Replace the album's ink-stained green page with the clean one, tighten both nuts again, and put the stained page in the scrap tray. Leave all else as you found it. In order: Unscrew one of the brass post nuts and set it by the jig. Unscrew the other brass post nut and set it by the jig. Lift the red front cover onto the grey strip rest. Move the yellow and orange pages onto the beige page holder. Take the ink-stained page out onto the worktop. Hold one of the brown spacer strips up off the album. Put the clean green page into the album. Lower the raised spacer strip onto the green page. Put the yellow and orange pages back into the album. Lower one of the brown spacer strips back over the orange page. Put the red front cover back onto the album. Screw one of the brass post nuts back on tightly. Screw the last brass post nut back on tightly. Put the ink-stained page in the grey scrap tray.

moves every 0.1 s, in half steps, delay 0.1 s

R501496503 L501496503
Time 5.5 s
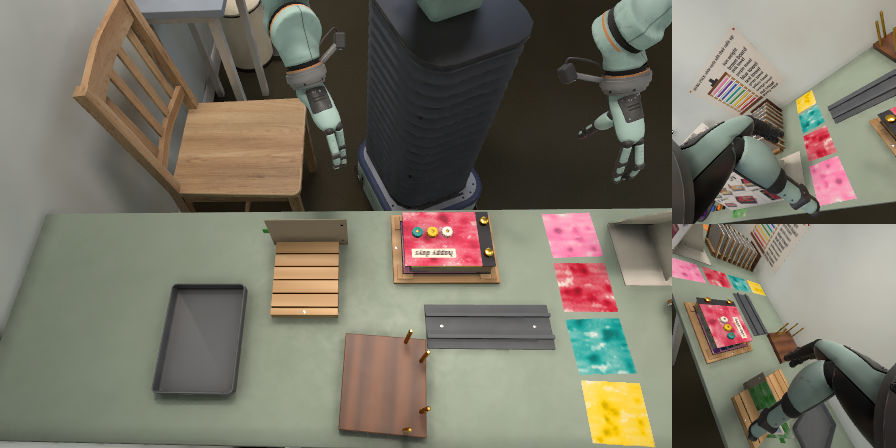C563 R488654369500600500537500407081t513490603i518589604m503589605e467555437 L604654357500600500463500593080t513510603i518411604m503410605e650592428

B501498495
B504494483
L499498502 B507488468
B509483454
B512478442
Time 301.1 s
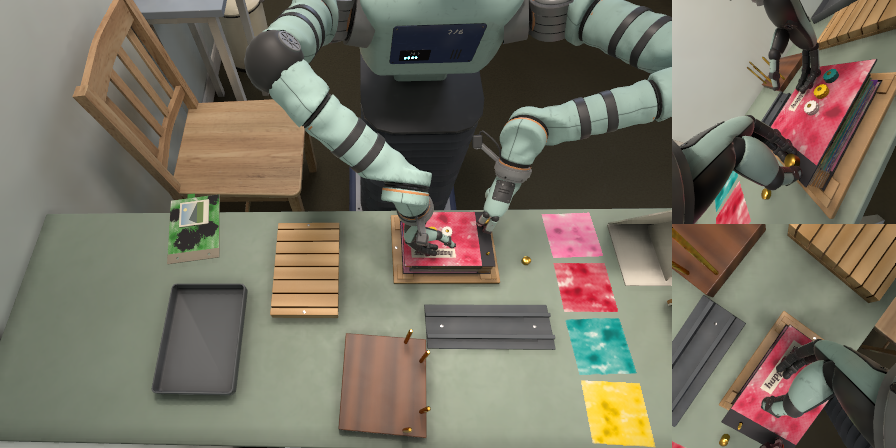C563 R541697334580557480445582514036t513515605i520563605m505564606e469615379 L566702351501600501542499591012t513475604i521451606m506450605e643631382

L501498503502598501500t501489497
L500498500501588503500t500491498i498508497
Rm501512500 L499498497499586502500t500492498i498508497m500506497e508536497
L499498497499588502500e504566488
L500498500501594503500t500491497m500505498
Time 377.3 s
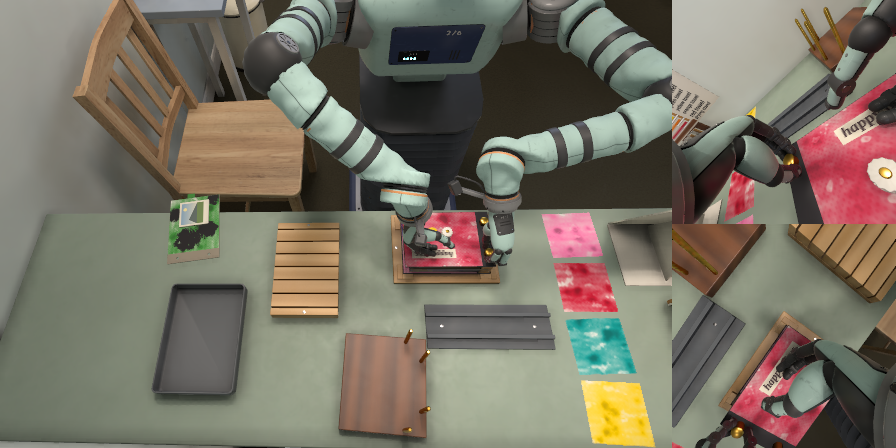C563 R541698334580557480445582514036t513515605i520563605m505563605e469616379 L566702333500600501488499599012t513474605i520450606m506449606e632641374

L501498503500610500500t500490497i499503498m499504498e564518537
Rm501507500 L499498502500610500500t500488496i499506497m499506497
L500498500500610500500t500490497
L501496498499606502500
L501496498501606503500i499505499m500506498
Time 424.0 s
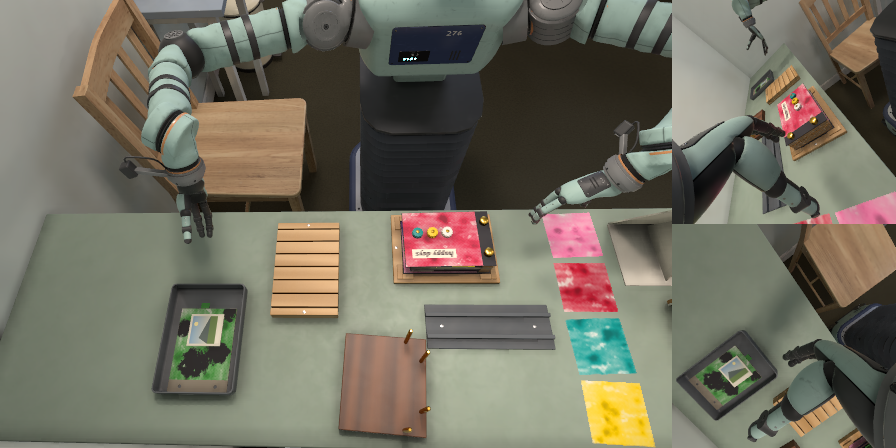C563 R425674333507553415496585552081t513489603i520589604m506589606e412651426 L594679344501600500597499526080t512511603i520412605m505410605e665637403

hold
hold
hold
hold
hold
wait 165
done
